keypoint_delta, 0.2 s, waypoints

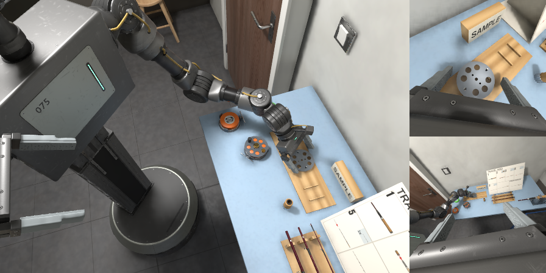R -233 370 148, 77 58 27, 32 1 -95, 110. L 276 963 433, 51 77 -39, -61 0 -80, 110. Base. Camera 999, -8 87 49, 100 9 0

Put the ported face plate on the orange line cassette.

R500500500 L499511500500499501500499501
